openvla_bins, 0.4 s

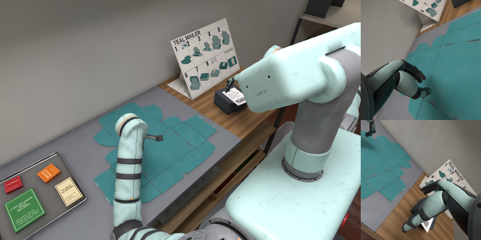R 217 -95 870, 0 73 68, -70 -49 52, 81, tips 13 -10 103, 18 89 104, 3 89 105. L -143 88 846, -1 73 68, 17 67 -72, 22, tips 13 -22 104, 18 -55 105, 3 -57 105. Base. Camera 1575, 0 -73 -68

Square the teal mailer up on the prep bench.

128 128 128 128 128 128 255 128 128 128 128 128 128 128 128 128 136 158 151 129 153 151 48 128 131 129 128 124 129 128 127 129 128 128 128
